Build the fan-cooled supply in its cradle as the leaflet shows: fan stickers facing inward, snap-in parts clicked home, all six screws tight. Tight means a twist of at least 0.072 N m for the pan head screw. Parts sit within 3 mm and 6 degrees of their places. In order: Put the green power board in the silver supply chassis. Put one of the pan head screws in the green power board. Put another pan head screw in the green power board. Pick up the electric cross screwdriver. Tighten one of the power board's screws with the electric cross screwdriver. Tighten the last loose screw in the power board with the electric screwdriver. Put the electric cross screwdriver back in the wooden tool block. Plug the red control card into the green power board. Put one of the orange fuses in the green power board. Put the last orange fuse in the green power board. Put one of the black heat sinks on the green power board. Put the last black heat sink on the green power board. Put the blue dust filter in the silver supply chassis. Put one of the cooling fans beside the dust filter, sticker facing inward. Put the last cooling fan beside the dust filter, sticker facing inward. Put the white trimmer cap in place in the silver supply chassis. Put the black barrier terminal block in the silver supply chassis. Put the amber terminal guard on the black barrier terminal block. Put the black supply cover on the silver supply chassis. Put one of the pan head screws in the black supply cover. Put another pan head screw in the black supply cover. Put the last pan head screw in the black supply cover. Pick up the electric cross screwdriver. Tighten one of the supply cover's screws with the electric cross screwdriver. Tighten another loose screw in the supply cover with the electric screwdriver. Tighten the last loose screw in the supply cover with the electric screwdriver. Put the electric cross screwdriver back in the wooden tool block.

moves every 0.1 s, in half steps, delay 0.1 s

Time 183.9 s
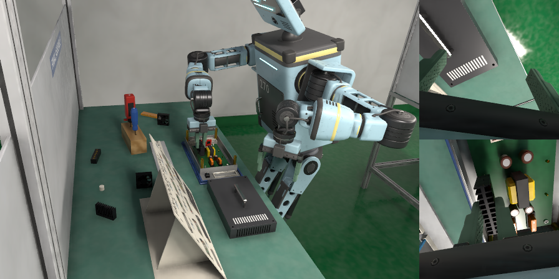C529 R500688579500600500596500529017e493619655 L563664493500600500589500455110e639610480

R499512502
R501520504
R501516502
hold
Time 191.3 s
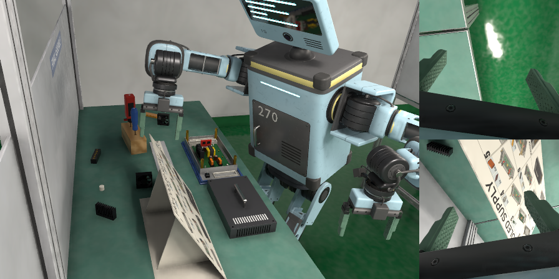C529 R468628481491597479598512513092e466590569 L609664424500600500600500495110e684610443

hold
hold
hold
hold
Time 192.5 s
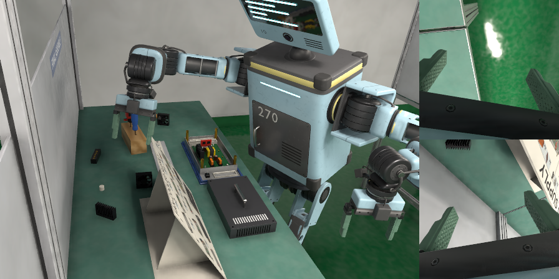C529 R444632481486594468598509484092e463597574 L609664424500600500600500496110e684610443

R434552504488522495500e493528515
R431572502485522496500e494536513
R438590502488518495500e494548510
R451594503490514497500e496550507
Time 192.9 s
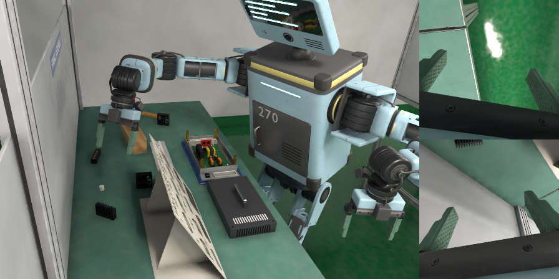C529 R430645482484591462595504468092e461605576 L609663424500600500600500496110e684610443

R466604503494512498500
R473600501494510500500
R483608501496506499500
R489604501497504500500
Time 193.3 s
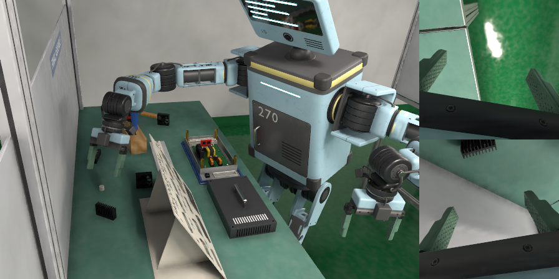C529 R423664482482590460592501461092e461614576 L610663424500600500600500496110e684610443

R494586500
R500566500e506526492
R500536500
hold
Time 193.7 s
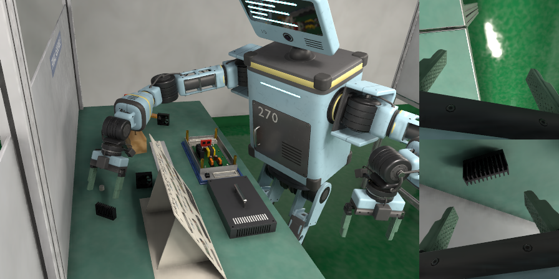C529 R422684482482589459591500460092e463623575 L609664424500600500600500496110e684610443

hold
hold
R503516503498498499500
R506534505498494499500
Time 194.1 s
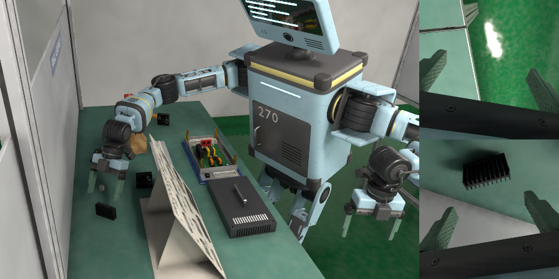C529 R422686482482589458592500460092e463624575 L610664424500600500600500496110e684610443

R505548507500494500500
R503548503
R503544500500498500500
R500534500
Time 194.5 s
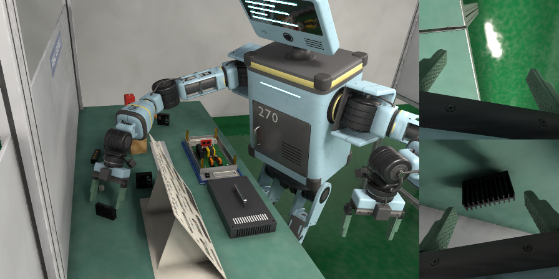C529 R423696483483589458593500463092e465629574 L609664424500600500600500496110e684610443

R500518500
hold
hold
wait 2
R500500500500500500460
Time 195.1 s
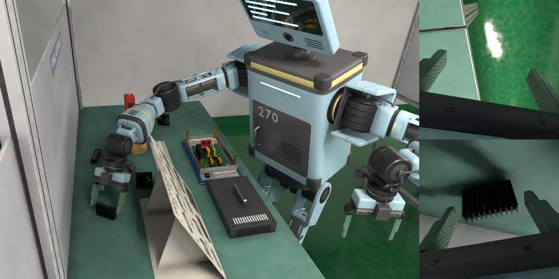C529 R423698483484589458593500463092e465631574 L610664424500600500600500496110e684610443

R500500500500500500460
R500500500500500500460
R500500500500500500460
R500500500500500500490
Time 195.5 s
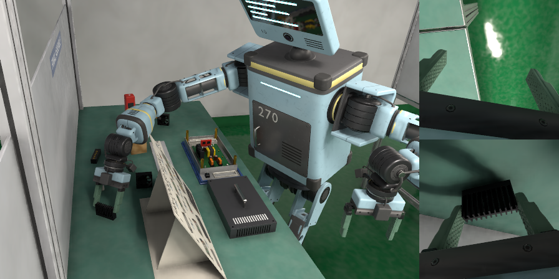C529 R423698483483589458593500463069e465631574 L610664424500600500600500496110e684610443

R500500500500500500490
R500500500500500500490
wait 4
R500492500
R499484504
R492472525
R484466550
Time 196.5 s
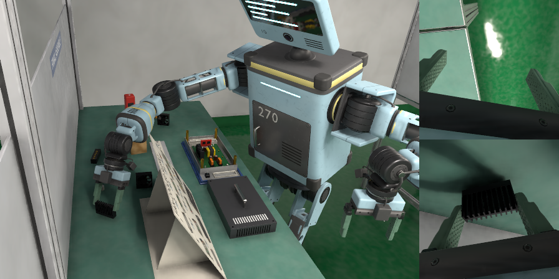C529 R423696484483589458593500463069e465630575 L609664424500600500600500496110e684610443

R475464576500502500500e480472577
R471468593e483474588
R470474600e489480593
R470478603500502500500e495484590
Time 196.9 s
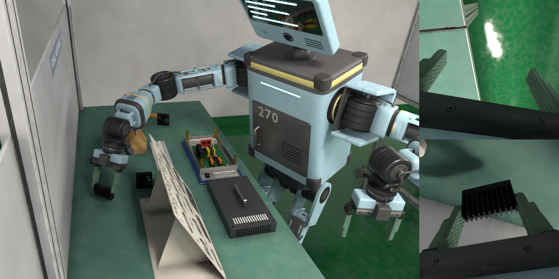C529 R416688504483589458593500462069e460624595 L609664424500600500600500496110e684610443

R473480603e502484588
R476476603e506484586
R483478604500502500500e512484586
R496480604e516482589
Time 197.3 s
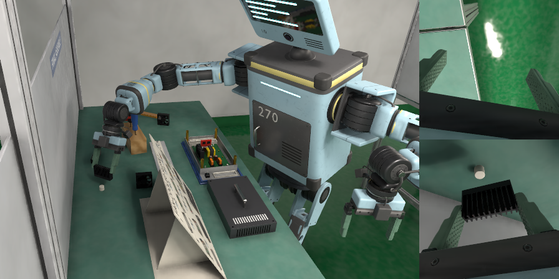C529 R411685524482589458592500461069e461621609 L609664424500600500600500496110e684610443

R518476596498502499500
R543482583
R549482554
R552492528501500498500
